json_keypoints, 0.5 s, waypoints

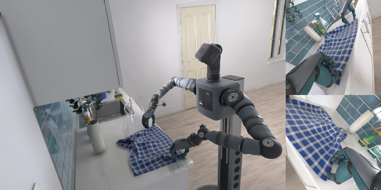R 377 -309 19, -1 0 -100, 93 37 -1, 37, tips 15 21 124, 21 73 125, 4 73 125, -12 73 122, -28 75 109. L 361 82 17, 12 -13 -98, -66 73 -18, 23, tips 15 -30 123, 21 -68 125, 4 -69 125, -13 -65 122, -28 -67 109. Camera 753 790 673, -29 -90 -32, -93 34 -13
{"right": {"points": [377.9, -309.3, 138.8, 350.7, -320.0, 19.0, 403.5, -298.7, 18.7], "thumb": [14.7, 20.6, 124.3], "index": [21.1, 72.6, 125.3], "middle": [4.0, 72.6, 125.1], "ring": [-12.5, 72.8, 121.5], "little": [-27.6, 75.0, 109.1]}, "left": {"points": [346.5, 97.6, 135.2, 347.2, 97.6, 13.3, 375.7, 65.8, 21.2], "thumb": [15.1, -29.8, 123.1], "index": [20.8, -67.8, 124.7], "middle": [4.0, -68.6, 124.7], "ring": [-12.5, -64.9, 121.7], "little": [-28.0, -67.1, 109.4]}}

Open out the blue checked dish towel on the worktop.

{"right": {"points": [366.8, -297.6, 144.7, 339.8, -308.3, 24.9, 392.3, -287.1, 24.5], "thumb": [15.0, 21.0, 124.0], "index": [21.1, 72.0, 126.0], "middle": [4.0, 72.9, 125.0], "ring": [-12.5, 73.7, 121.5], "little": [-27.5, 75.0, 109.1]}, "left": {"points": [346.6, 97.6, 131.8, 346.0, 98.6, 9.6, 376.7, 64.5, 18.1], "thumb": [15.1, -26.0, 124.0], "index": [20.9, -67.9, 125.4], "middle": [4.0, -68.3, 124.3], "ring": [-12.5, -62.9, 121.7], "little": [-28.0, -65.3, 109.4]}}
